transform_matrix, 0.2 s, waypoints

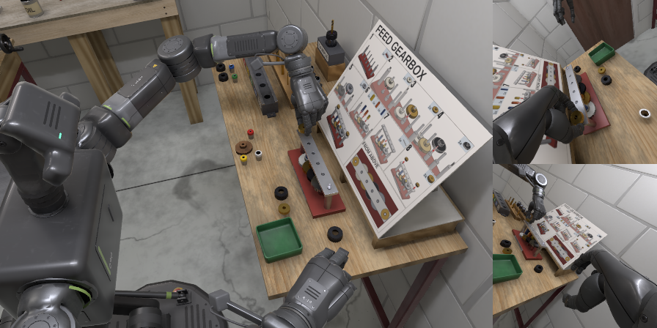R 518 -189 166, 37 34 -86, 64 58 50, 51, tips 15 14 124, 23 79 126, 6 79 125, -10 40 66, -21 39 59. L 589 249 111, 0 0 -100, -18 98 0, 13, tips 15 -27 124, 15 -67 126, 7 -44 63, -10 -43 56, -22 -41 51. Base. Camera 404 -448 782, 2 67 -74, 98 -14 -10
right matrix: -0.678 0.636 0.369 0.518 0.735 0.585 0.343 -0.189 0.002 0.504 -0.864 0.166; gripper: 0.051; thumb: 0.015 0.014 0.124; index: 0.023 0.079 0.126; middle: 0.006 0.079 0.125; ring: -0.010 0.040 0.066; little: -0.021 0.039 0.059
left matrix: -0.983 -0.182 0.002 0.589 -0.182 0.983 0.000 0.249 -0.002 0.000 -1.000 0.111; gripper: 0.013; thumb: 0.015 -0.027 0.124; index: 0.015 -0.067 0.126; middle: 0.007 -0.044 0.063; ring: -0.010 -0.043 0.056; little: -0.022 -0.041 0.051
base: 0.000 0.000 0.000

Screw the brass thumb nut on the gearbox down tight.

right matrix: -0.678 0.635 0.370 0.517 0.735 0.586 0.342 -0.189 0.001 0.504 -0.864 0.166; thumb: 0.015 0.015 0.124; index: 0.023 0.080 0.125; middle: 0.006 0.078 0.125
left matrix: -0.978 -0.207 0.001 0.590 -0.207 0.978 -0.001 0.249 -0.001 -0.001 -1.000 0.110; gripper: 0.015; thumb: 0.015 -0.026 0.124; ring: -0.010 -0.042 0.056; little: -0.021 -0.040 0.052
